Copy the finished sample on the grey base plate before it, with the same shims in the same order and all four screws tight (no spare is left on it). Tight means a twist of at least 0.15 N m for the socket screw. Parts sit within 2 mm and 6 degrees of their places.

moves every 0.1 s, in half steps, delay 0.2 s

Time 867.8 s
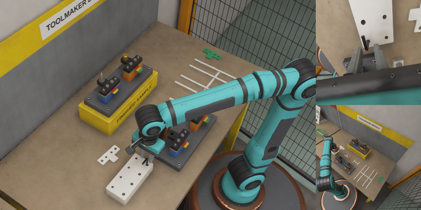C549 R506802440501600504416499554025

R517488498523464506500
R516494497524464504500
R516494496524464506500
R514494497523464505500
R514496498524464504500
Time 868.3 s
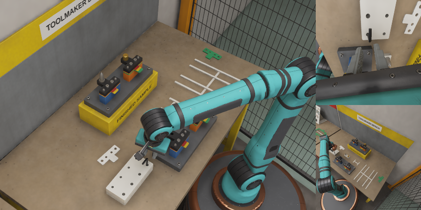C549 R508796440495598518406489531025

R514498499523462503500
R514498498523462505500
R514498497523464506500
R512500498524464506500
R508502496524464505500
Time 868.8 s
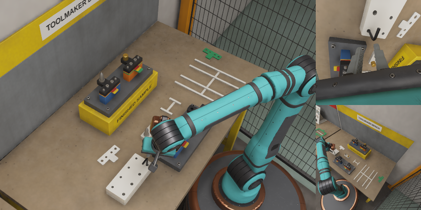C549 R511796439485593533401483501025

R504504496524462505500
R504506499524462504500
R504506501523464506500
R504510501522464505500
R504512500522464504500
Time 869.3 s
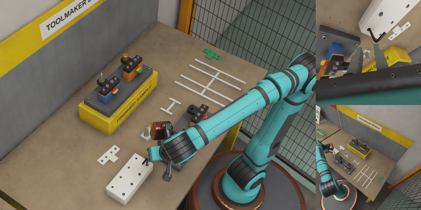C549 R512797438470585543406483470025

R503514497522462504500
R502514496524462506500
R500514496523464505500
R500512497521464505500
R501512498520466504500
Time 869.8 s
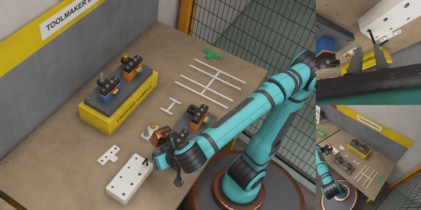C549 R512800438455576547420488442025

R501510499519470503500
R501508496516474504500
R500508497514478504500
R502506499511482504500
R502504499507488502500
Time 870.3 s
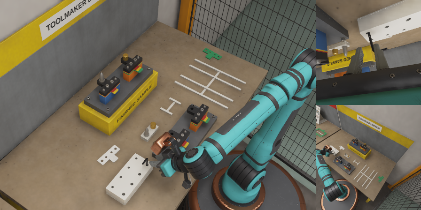C549 R512803438441567545437496423025

R503502498504492502500
hold
hold
hold
R501498502
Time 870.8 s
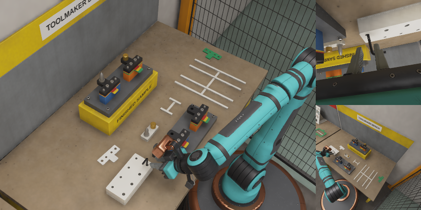C549 R512804437436564543444500417025

R498500504
R496504505
R493508504
R493508504
R493508504
R493506504
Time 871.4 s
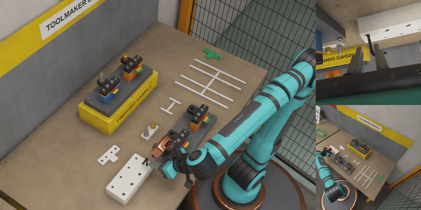C549 R511805438436564543444500417025

R493506504
R494506506
R494506506
R494506506
R493504504
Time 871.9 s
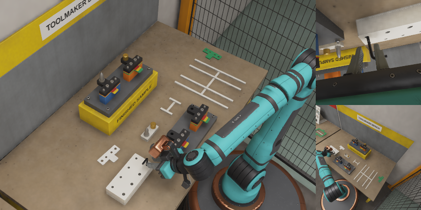C549 R509807439436564543444500417025

R493504504
R492506506
R492506506
R493506504
hold
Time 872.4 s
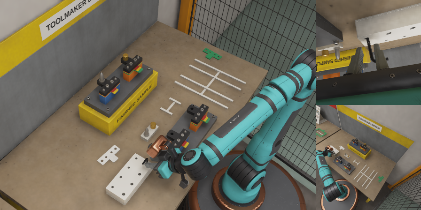C549 R507809440436564543444500417025

hold
hold
R503498501500498500475
hold
hold
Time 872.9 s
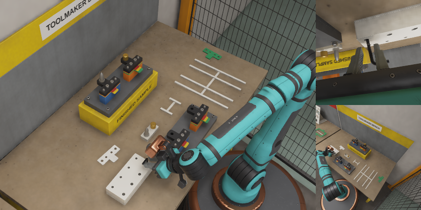C549 R506810441436564543444500417025

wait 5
R502496499
R502490499
R500486500
R500484500
R502484499
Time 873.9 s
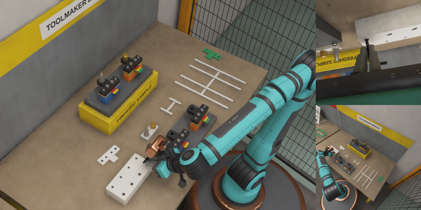C549 R506809441436564542445500416006

R502484499
R503484501
R503486501
R503486501
R502486499
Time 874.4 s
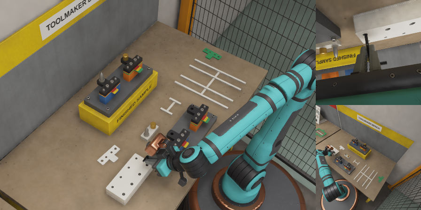C549 R506806441436564542445500416006

R500486500
R501486502
R503486501
R503484501
R503484501
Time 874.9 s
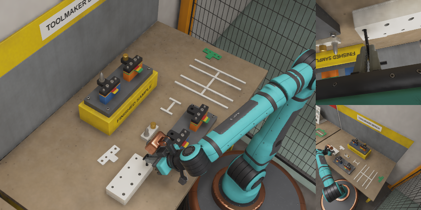C549 R506804441436564542445500416006

R502484499
R502486499
R502486499
R500484500
R501484502
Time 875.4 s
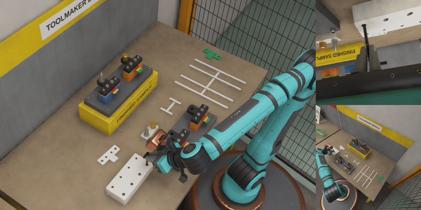C549 R506801441436564542445500416006

R503486501
hold
hold
hold
R502494503497504499500
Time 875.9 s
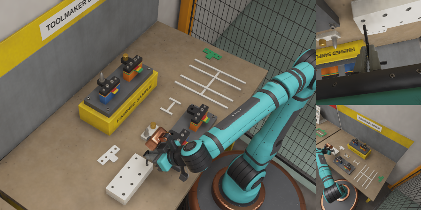C549 R506798441436564542445500416006

R503490508492506498500
R503484515486510497500
R506480523479514495500
R507474527475518493500
R507470530472520493500
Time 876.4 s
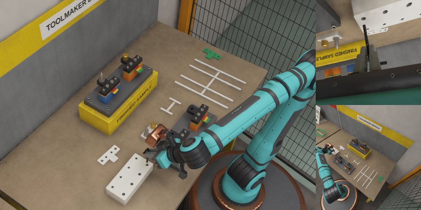C549 R506797442438567541442496419006

R506470531472520494500
R508470530471522493500
R510472534472522493500
R508476540470522493500
R512484546471520493500
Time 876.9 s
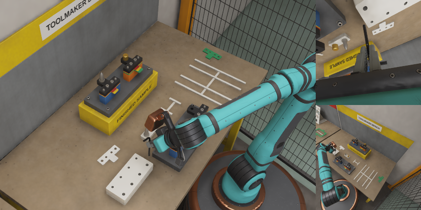C549 R507791449448578534429483431006

R515490550471520494500
R520494556472520493500
R520496561470522493500
R520498561471522493500
R521500559471520494500
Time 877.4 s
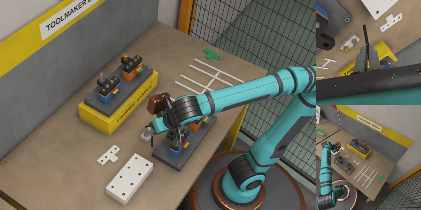C549 R510789460457588523419474448006

R522500557472520494500
R522500560472520493500
R521500559473522493500
R521502557471522491500
R524502558471522493500
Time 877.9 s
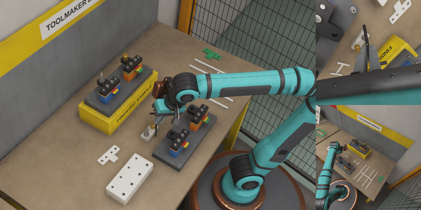C549 R514789474464593508410468469006

R524502558471520492500
R525506558473520494500
R523510558473520494500
R525514557473520493500
R528516558470520492500
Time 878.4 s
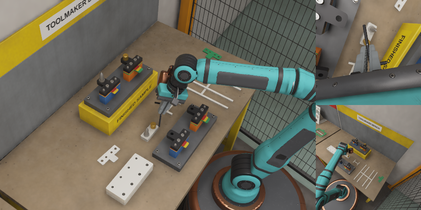C549 R519790487470595491405469491006

R533518559470520491500
R533518559472522493500
R534518560471522492500
R533520561471520493500
R532520562470520493500
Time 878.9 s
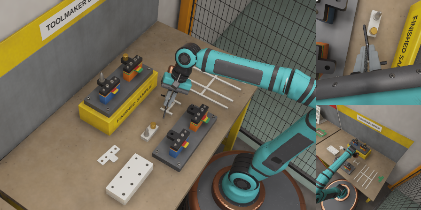C549 R525794500472592474404475513006

R531520561472520491500
R532520562471520491500
R530524562473520491500
R529532556472520492500
R524544549474520493500
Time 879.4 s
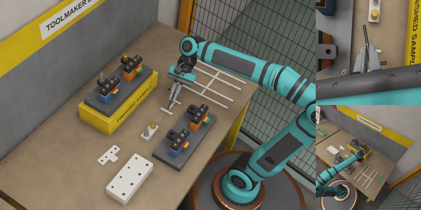C549 R532799514472586458407486533006

R519556531478516494500
R514562516482512495500
R509556505488508497500
R504546503492506497500
R502532504
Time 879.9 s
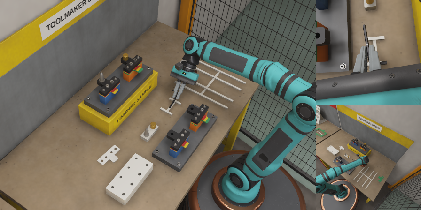C549 R536810522469579447411497546006

R501520502497502499500
R502508499
hold
hold
hold
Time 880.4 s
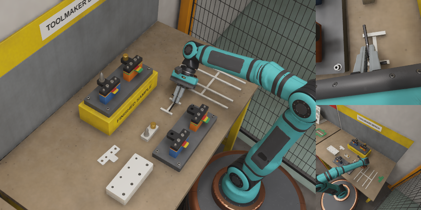C549 R536816523469577445412499548006

hold
hold
R501500497
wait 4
R502500499
R503506501
R501510502
R501512502
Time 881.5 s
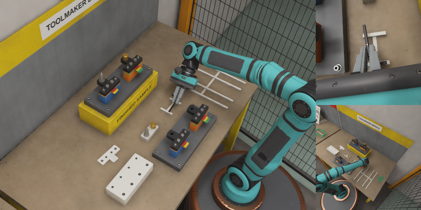C549 R536817522469577445412499548006

R500512500
R502512499
R502510499
R500508500
R500506500
